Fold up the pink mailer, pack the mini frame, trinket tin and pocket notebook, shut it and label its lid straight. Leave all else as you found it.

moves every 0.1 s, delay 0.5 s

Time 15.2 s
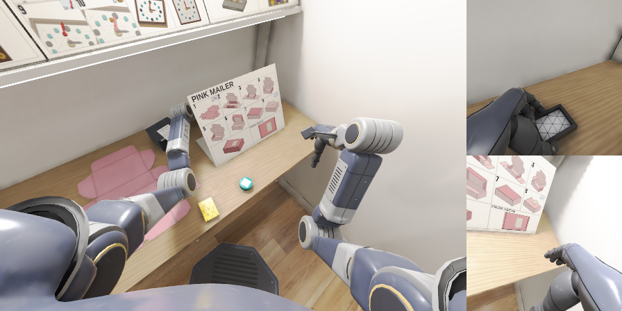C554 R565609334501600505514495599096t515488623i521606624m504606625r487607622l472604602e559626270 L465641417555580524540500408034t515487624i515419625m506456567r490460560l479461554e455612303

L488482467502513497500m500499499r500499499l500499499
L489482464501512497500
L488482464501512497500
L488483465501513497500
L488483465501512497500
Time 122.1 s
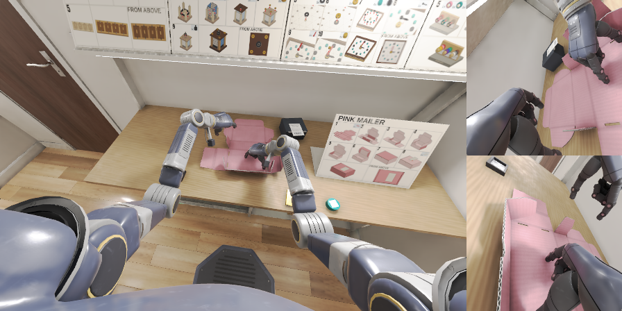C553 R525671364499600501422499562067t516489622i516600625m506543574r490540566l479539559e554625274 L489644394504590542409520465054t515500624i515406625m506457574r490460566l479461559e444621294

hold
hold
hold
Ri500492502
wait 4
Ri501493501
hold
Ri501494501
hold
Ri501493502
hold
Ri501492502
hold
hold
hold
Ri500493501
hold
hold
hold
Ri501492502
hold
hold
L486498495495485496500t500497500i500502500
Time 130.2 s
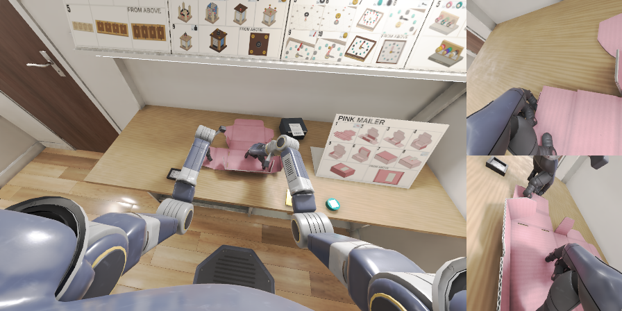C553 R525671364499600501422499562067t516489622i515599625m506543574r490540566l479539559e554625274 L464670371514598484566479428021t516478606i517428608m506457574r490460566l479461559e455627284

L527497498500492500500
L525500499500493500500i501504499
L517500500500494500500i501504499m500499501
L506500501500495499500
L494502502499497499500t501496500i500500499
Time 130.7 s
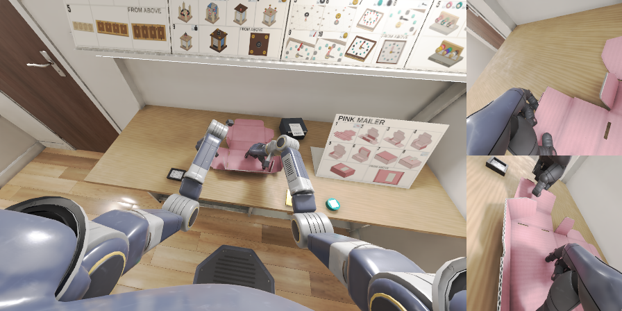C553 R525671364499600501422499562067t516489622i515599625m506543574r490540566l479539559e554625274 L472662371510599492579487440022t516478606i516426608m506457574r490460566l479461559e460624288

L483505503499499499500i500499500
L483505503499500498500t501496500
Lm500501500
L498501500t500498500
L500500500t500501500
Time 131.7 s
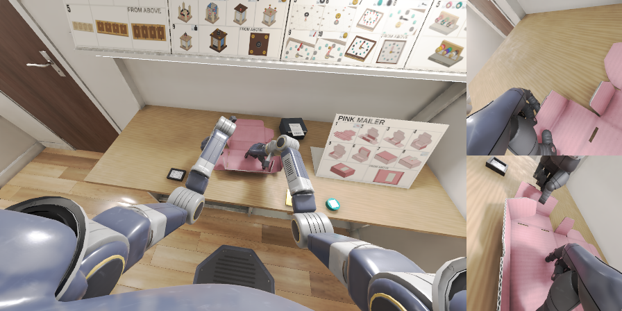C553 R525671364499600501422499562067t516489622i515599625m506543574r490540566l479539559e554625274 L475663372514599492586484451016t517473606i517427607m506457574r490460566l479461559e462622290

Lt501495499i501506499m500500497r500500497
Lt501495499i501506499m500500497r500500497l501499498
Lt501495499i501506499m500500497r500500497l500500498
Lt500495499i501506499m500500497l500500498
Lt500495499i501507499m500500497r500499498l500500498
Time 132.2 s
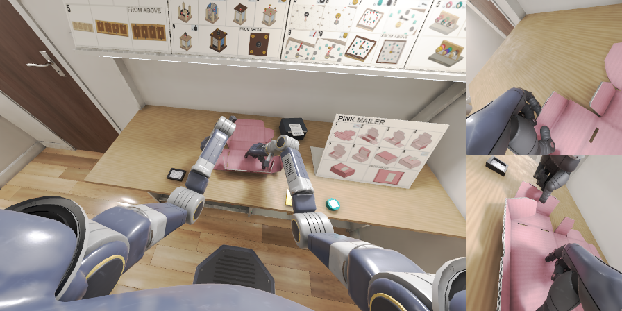C553 R525671364499600501422499562067t516489622i515599625m506543574r490540566l479539559e554625274 L475663372513599492586484451004t518466603i518437605m506457570r490460563l479461556e462622290

L506499499502500504500t500494498i501508498m500499498l500499498
L515498498505500509500i501509497r500499499
L521499497507500512500t500492496i502510496m500499499r499499499
L521502497508501514500i502510495l500499499
L515500498506501510500r500499499
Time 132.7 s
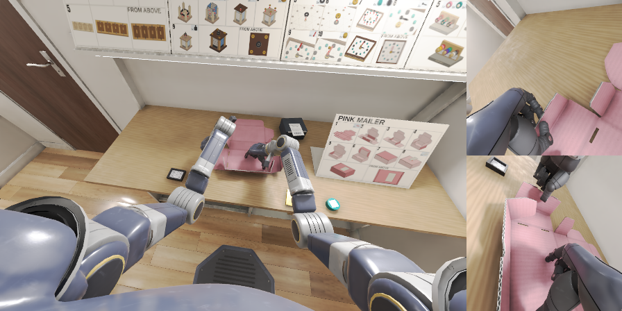C553 R525671364499600501422499562067t516489622i515599625m506543574r490540566l479539559e554625274 L475663372513599492586484451000t519460603i519441605m506457565r490460558l479460553e462622290

L506493499501501501500t499490494r500498499
L500486499497501493500t499490493
L498481499494500489500
L502480499495500491500
L509481498497501496500
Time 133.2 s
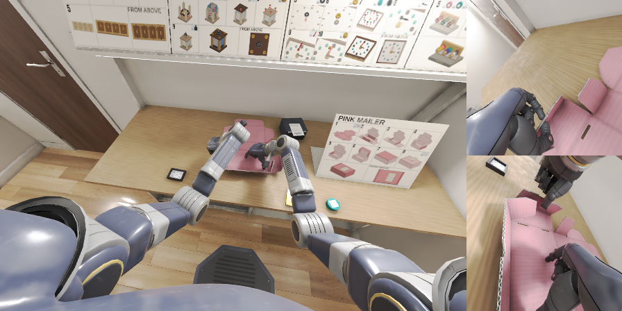C553 R525671364499600501422499562067t516489622i515599625m506543574r490540566l479539559e554625274 L481662372493600503587508451000t520461606i518441607m506455563r490458556l478458551e467621290

L517485497499501500500
L523489497501500502500
L528493496502500503500
L531497496502501503500
L519499497501501502500t499495497i501506498
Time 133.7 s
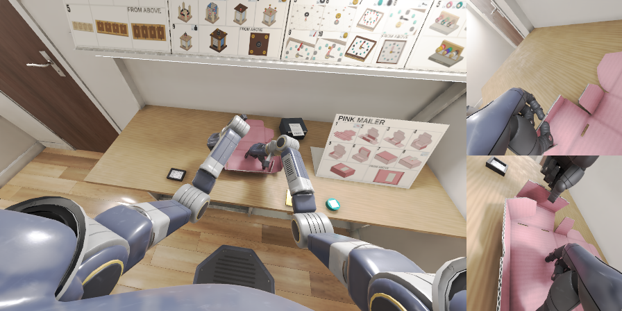C554 R525671364499600501422499562067t516489622i515599626m506543574r490540566l479539559e554625273 L482654372505600497587494451000t519460605i518441607m506455563r490457556l478458550e467619292

L496499499t500499499i500500501
L480498501500500500500t500501499i500498500
L474498501t500502499i500497500
L474490503501508500500t499501500i500499500
L476477505501521501500t500502500i500499500
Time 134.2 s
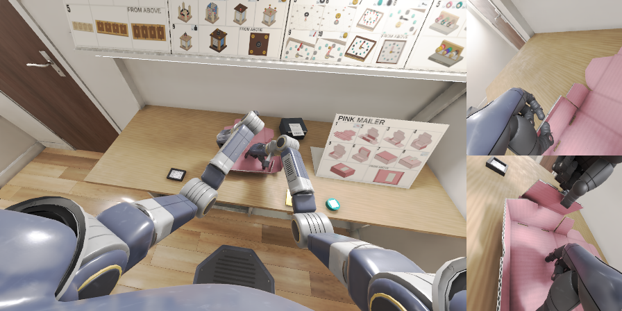C553 R525671364499600501422499562067t516489622i515599625m506543574r490540566l479539559e554625274 L495650371500600500587500450000t520461606i518441606m506455563r490457556l478458550e474615294

L483475508502530503500t499510501i499492500m500501503r500502502l500501502
L493483511504534505500t498518503i498483502m500501507r500501504l500501503e477511492
L502491513506536506500t498509502i499493501m500502507r500503504l501502506
L506495514506536506500t497510501i498491502m500500506r500501505l500501504
L507496515506536506500t498506499i499495501m500500505r500500504l500500502
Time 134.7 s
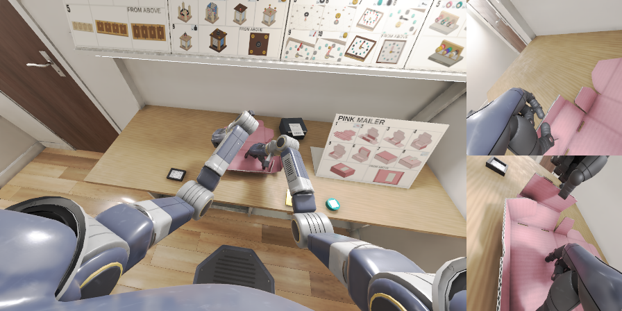C554 R525671364499600501422499562067t517489622i516599625m506543574r490540566l479539559e554625274 L484646372499600500582501443001t520463605i518438607m506455563r490457556l478458550e465620292

L508496515506536505500t497512507i498487513r500500504l500500502
L508497514506536505500t499505502i499496504r500500502
L508496514506536505500t499507507i500492510r500500502
L508497514506536505500t500506508i500492508l500500501
L507498514506536506500t500510512i501495507
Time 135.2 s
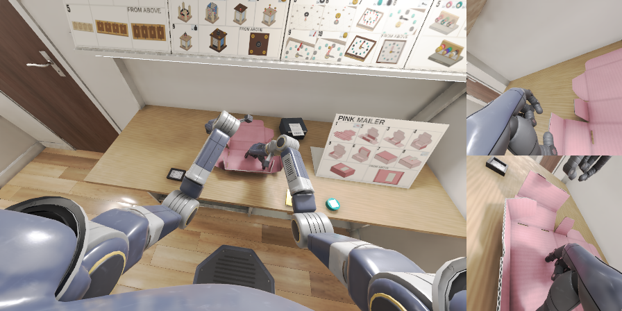C553 R525671364499600501422499562067t516489622i515599625m506543574r490540566l479539559e554625274 L482639379493599512528513405024t517480608i516424609m506457571r490460562l478460556e455625287

L507500514506536506500t500506508i500498502r500500501l501500501
L506503513507536506500t501505503i500498500
L504511509508536508500t502504501
L502523504509535510500t501504500l500501501
L501523501507526508500t499502500
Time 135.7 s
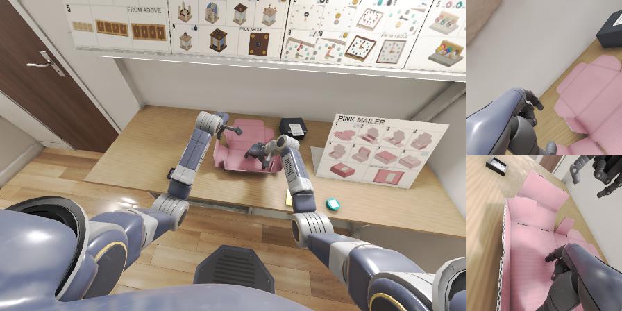C553 R525671364499600501422499562067t516489622i515599625m506543574r490540566l479539559e554625274 L487637389496596528453523415047t515494621i515408625m506457574r490459565l478460558e447625288

L500511500503512503500
hold
hold
L501501500500500500500
hold
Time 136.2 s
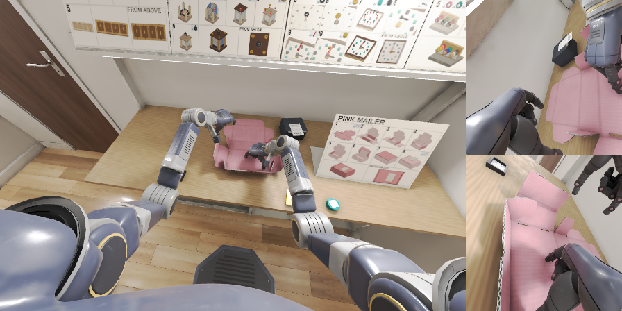C553 R525671364499600501422499562067t516489622i515599626m506543574r490540566l479539559e554625274 L490643393502591541411521459054t516500624i515406625m506457574r490460566l479461559e441620294

L500500499
L500499499
hold
hold
hold
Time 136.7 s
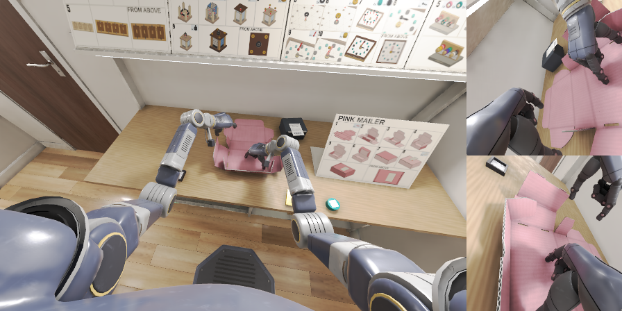C553 R525671364499600501422499562067t516489622i515599626m506543574r490540566l479539559e554625274 L490645393504590543408520465054t515501624i515406625m506457574r490460566l479461560e440620294

hold
hold
Ri500492502
hold
hold
Ri500493501
Ri500494501
hold
Ri500495501
Ri501495501
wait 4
Ri500494501
hold
hold
Ri501493502
hold
Ri501492502 Lt500501500i501498500m500500504
Lt500505500i504494500m499495522
Lt500509499i506492500m499472543
Lt500509499i506493500m500448543
Lt500507499i505494499m501446525
Ri500493501 Lm501467505
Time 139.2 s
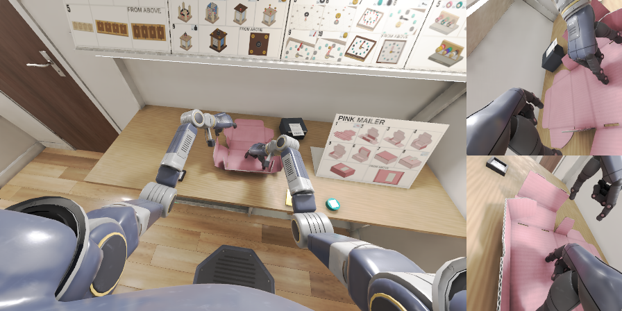C553 R525671364499600501421499562067t517489622i515599626m506543574r490540566l479539559e554625274 L490645393504590543408520465054t515501624i515406625m506457574r490460566l479461560e440620294

Lm501485500
hold
Lt502502499
Ri501493502 Lt502503499
Lt503503499
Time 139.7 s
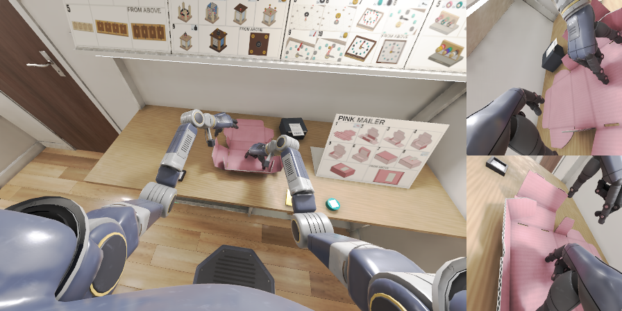C553 R525671364499600501422499562067t517489622i515599626m506543574r490540566l479539559e554625274 L490645393504590543408520465096t514511623i523395624m506403626r490460566l479461560e440620294

Ri501492502
hold
Ri501493501
hold
Lt503503499
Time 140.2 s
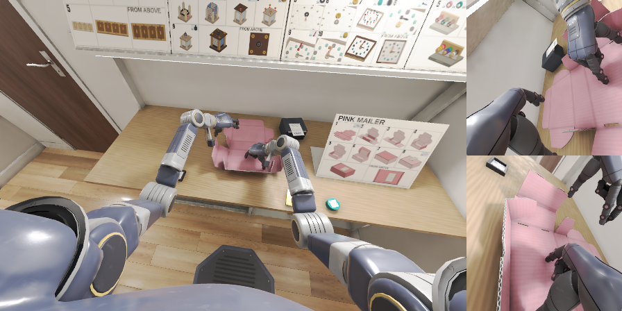C554 R525671364499600501421499562067t516489622i515599626m506543574r490540566l479539559e554625274 L490645393504590543408520465096t514512623i524394624m506394626r490460566l479461560e440620294

hold
Lt504502499
Ri500492502 Lt505502499
Lt504501499
Lt502500500
Lt504499500
Lt500498500
Ri500493501 Lt504499500
Lt498499500
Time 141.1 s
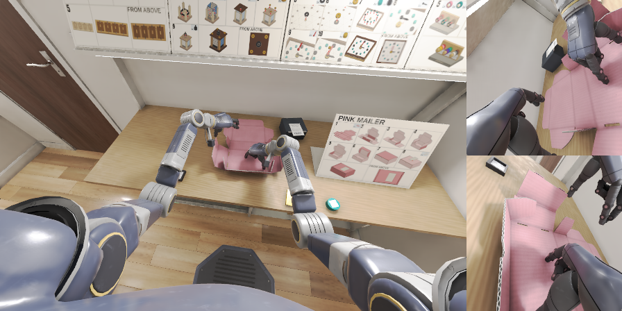C554 R525671364499600501421499562067t517489622i516599626m506543574r490540566l479539559e554625273 L490645393504590543408520466096t515512622i524394624m506394626r490460566l479461560e440620294

Lt503500500
hold
Lt503501500
Lt501501500
Ri500492502 Lt499501499
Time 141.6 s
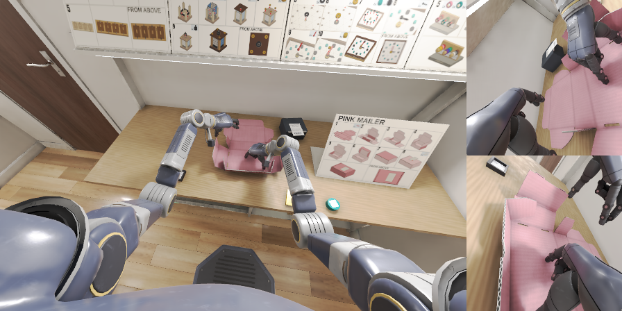C553 R525671364499600501421499562067t516489622i515599625m506543574r490540566l479539559e554625274 L490645393504590543408520465096t516508623i524394624m506394626r490460566l479461560e440620294

Lt502499501i500501500m500501500
L500502500t501494502i500509501m500509500
R501509497 L500504500t500493502i500508501m500511500
Ri500493501 L500506500t499489501i500513501m500511500
R501510497 L500506500t499491500i500512500m500511500
R502510498i500494501 L500507500t500493500i500511500m500512500
L501509500t500491500i500510500m500512500
R502511498 L501514500t500491500i500511500m500512500
Ri499493501 L500520501t500492500i500510500m500506500
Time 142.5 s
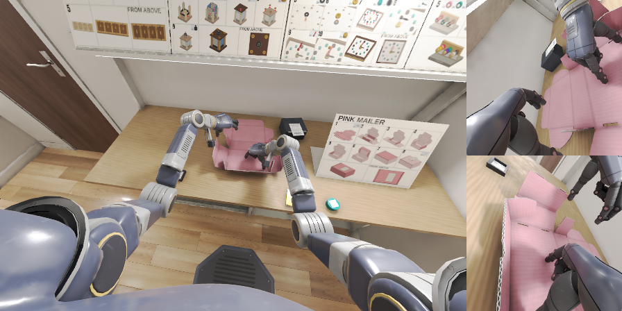C553 R525671364499600501421499562067t517489622i515599626m506543574r490540566l479539559e554625274 L490646393504590542408520465080t515500625i523405626m506405626r490460566l479461560e441620294

R502512497 L499523500t500492500i500505500m500506500
L499523500t500498499i500502499m500503499
R503512497 L500517500t501486497i499509498m500510497r500500498l500499498
L500507500t500496500i500505500m500505500r500501500l501500500
Rt500503501 L500501500t500497501m500503501r500500501
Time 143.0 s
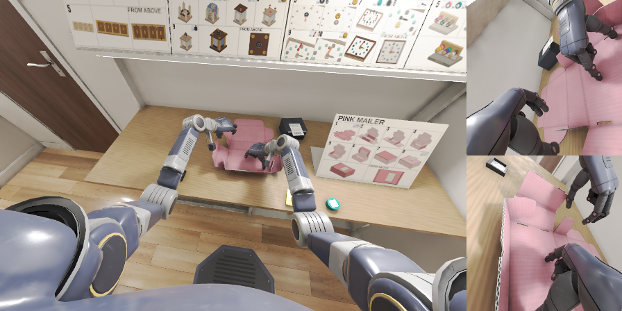C553 R525671365499600501421498562067t518489622i516599626m506543574r490540566l479539559e554624275 L490653394504590542408520465048t515486625i523424626m506423626r490460566l479461560e441621293

Lt500499501i501502501m500502501r500500501l500500501
Ri498493501 Lt500496500i500504500m500504500
Lt500494500i500505500m500505500
Rt499504500 Lt500495500i500505500m500504500
Rt499503500i497493501 Lt500495500i500505500m500505500
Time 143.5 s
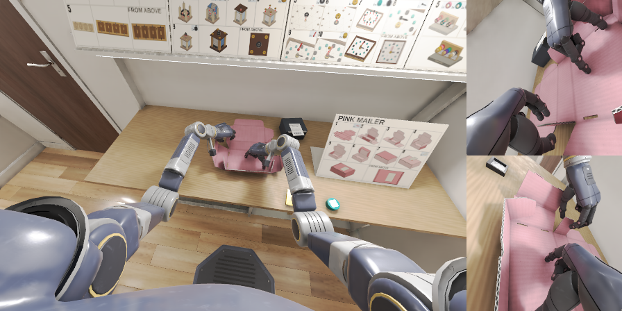C553 R526671365499600501421498562067t518488622i516599625m506543574r490540566l479539559e554624275 L490660394504590543408520465032t515477624i523431625m506431625r490460566l479461559e442622292

Rt499504501 Lt500495500i500505500m500505500
Lt500495500i500505500m500505500
Lt500495500i500505500m500505500
R503512498 Lt500495500i500505500m500505500
Rt500503500 Lt499495500i500506500m500505500
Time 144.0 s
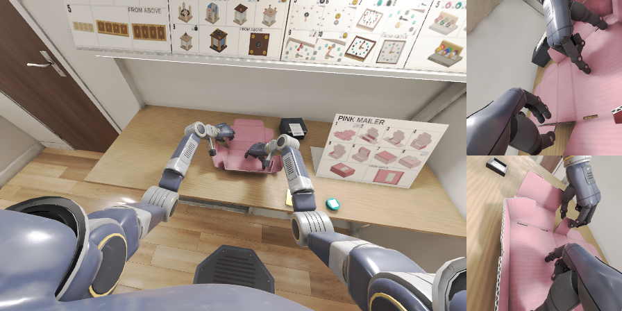C553 R526671365499600501421499562067t518489622i516599625m506543574r490540566l479539559e554624275 L490660394504590543408520465018t515470625i524438625m506437625r490460566l479461560e442622292

R503512498499502499500t499503500 Lt500499500i500506500m500500499
L503499496t501484494i498506497m499507496r500500498l500500499
L506496489t504469485i497512493m499514492r500500497l501500497
L507495483500501501500t507459475i496517489m498521487r500500497
Ri497493501 L504497480501503501500t508461477i496515491m498522487r500500497l501499497
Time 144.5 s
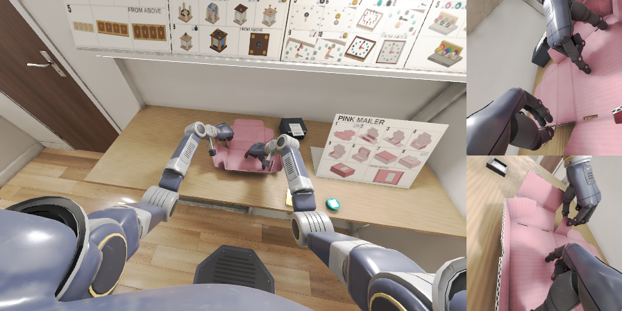C553 R525671365499600501421499561067t517489623i516599625m506543574r490540566l479539559e554624275 L490660394504590543408520465005t515464625i524446626m506444626r490460566l479461560e442622292

L502500479503504502500i496515492m497523487r500500497
L503501478504506503500r500500497l500500498
L503505478505507503500r500500497l500500498
L502509479506508504500
L503514479507510505500t511463477m499521488r500499497l500499498
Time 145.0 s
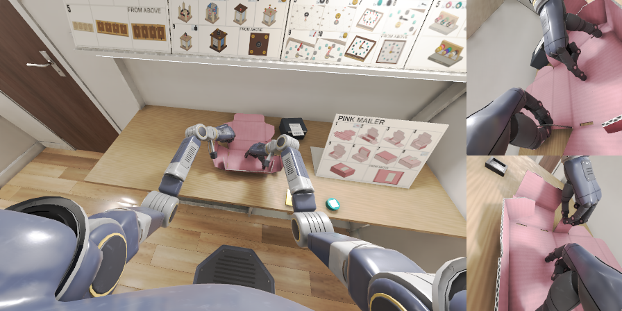C553 R525671365499600501422498562067t517488622i516598625m506543574r490540566l479539559e554624274 L491659387504590544408520468000t512459623i523451623m507444624r490460563l479461556e442625287

L503518480508511506500
L502521482508512507500t512463478i495517491l500499498
L501524486507513507500i494519490r499499499
L499523491506515505500t512465479i495521488m499520489l500499499
L497521495504517505500t509464478i496520489m499519489r500499499
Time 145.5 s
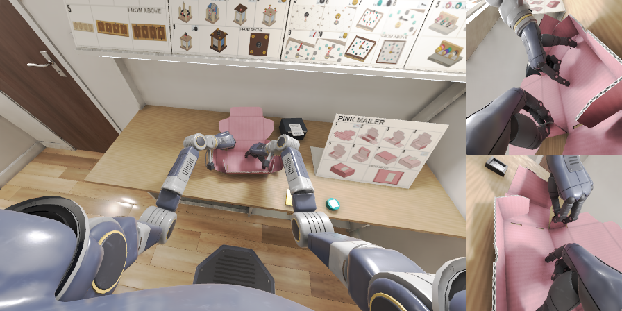C553 R526671365499600501422498562067t516488622i515598625m506543574r490540566l479539559e554624275 L492660379505583556403517483000t511459623i524450624m506446624r490460559l479460553e441630277

R502504499 L498519499502513504500
R501490499499502499500
R500473500500507502500t502501500i501493501 Lt508466479r499499499
R499460500501513507500t500498501i502506500
R498458496502519512500t499497501i502512498
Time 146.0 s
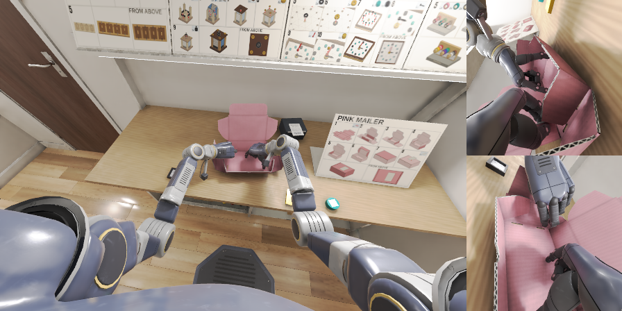C553 R525671366499600501422499562067t515489622i514599625m506543574r490540566l479539559e554624276 L492665374513572568401508511000t512457622i523445626m506446624r490458557l478458551e440632272

R497460493503523515500i501511497
R490474482502519512500t499499500
R480493467500508506500
R481512470
R491525485500500500500
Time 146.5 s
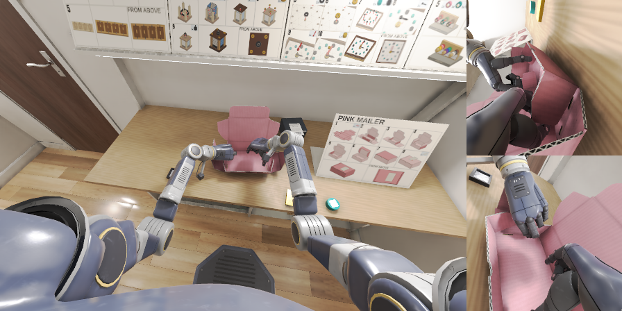C553 R525656364490599503435491576067t516489623i515600626m506543574r490540566l479539559e553627270 L492666373515572568401506515000t513456621i523444626m506446624r490457556l478458551e440632271

R499523502
R501511514
R501503519 L499508500
R502501520
R502501514
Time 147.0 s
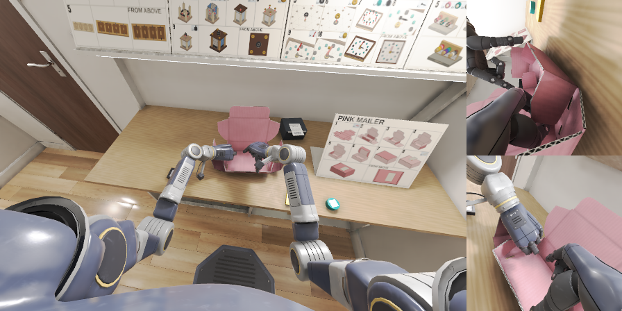C553 R518655352480598508451483585069t515488623i515601625m506543574r490540566l479539559e551633255 L492666373515572568401506515000t513456621i523444626m506446624r489457556l478458551e440631272

R501500506
Rt499503501
Rt499504501
Rt499505502
R500500501 L500508498500501500500
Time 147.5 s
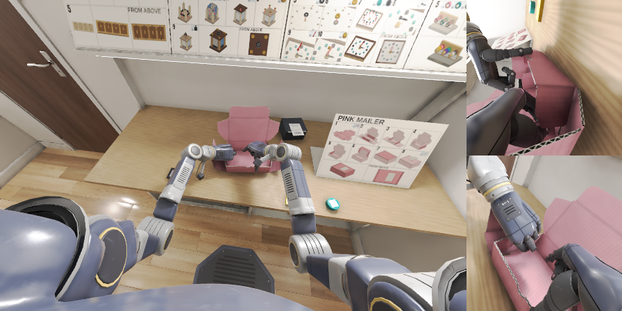C553 R518658360480598507450483585071t516485622i515601625m506543574r490540566l479539559e551631262 L492667373515572568401506515000t513456621i523444626m506446624r489457556l478458551e440631272

R500501502 L500509497502501500500
Rt499504501 L500509496504501500500
R500500502t499505502 L500509496505501500500
L501508496503501500500
hold
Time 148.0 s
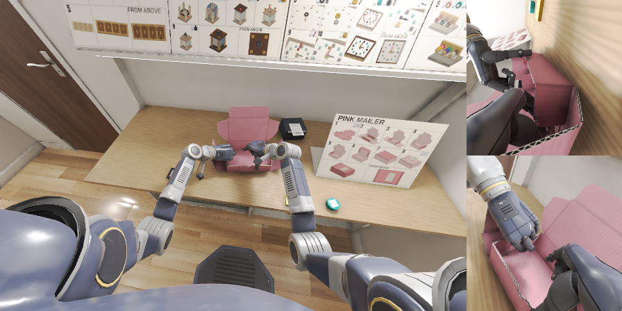C553 R518658361480598508450483585070t515486623i515601625m506543574r490540566l479539559e551630262 L492667373516571569401506516000t513456621i523444626m506446624r489457556l478458551e440632271

Rt500506502 L501506497499500501500
hold
Rt500506502
Rt500506502
L501507497500501500500
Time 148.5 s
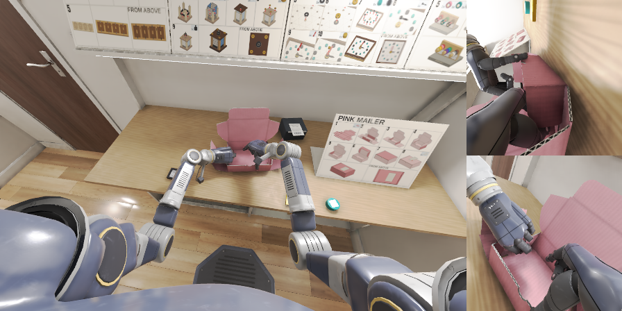C553 R518658361480598507450483585071t515486622i515601625m506543574r490540566l479539559e551630262 L492668373517564575402506517000t513456622i523444626m506446624r489457556l478458551e441633267

L501508497502500500500
R499500501 L500508497504500501500
R499499502 L500509497504500501500
R499499502 L500509498503500500500
Rt501506502
hold
